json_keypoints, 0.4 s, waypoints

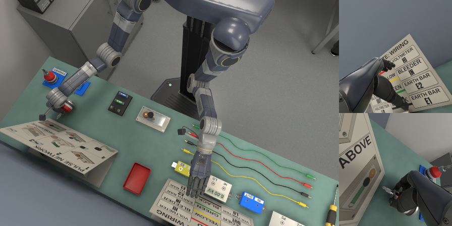R 619 -355 31, 4 17 -98, 15 -97 -17, 9, tips 15 30 124, 15 62 125, 7 45 63, -10 42 56, -22 42 51. L 506 381 197, 46 19 -87, -80 -33 -50, 96, tips 15 12 123, 21 -106 124, 4 -106 125, -13 -107 122, -28 -104 102. Base. Camera 606 364 1181, -26 -22 -94, -60 80 -2
{"right": {"points": [614.6, -376.3, 149.2, 617.0, -341.2, 33.6, 621.3, -369.4, 28.8], "thumb": [15.2, 29.6, 123.9], "index": [15.3, 62.3, 125.2], "middle": [6.6, 44.9, 62.9], "ring": [-10.0, 42.2, 56.2], "little": [-21.6, 41.5, 51.0]}, "left": {"points": [450.7, 358.4, 301.2, 459.5, 362.3, 168.3, 552.5, 400.3, 226.2], "thumb": [15.1, 12.0, 123.1], "index": [21.1, -105.7, 124.2], "middle": [4.0, -106.2, 125.3], "ring": [-12.5, -106.9, 121.5], "little": [-28.1, -104.4, 102.2]}, "base": [0.0, 0.0, 0.000]}

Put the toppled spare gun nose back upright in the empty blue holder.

{"right": {"points": [591.6, -381.1, 161.2, 608.5, -347.3, 46.9, 612.2, -366.6, 43.5], "thumb": [17.0, 47.3, 118.5], "index": [18.6, 45.1, 118.5], "middle": [6.6, 45.0, 63.3], "ring": [-10.2, 42.4, 56.1], "little": [-21.1, 41.4, 50.9]}, "left": {"points": [449.9, 358.2, 301.7, 459.0, 361.6, 168.8, 552.1, 399.3, 226.8], "thumb": [15.0, 11.9, 123.1]}, "base": [-0.7, -0.1, 0.000]}
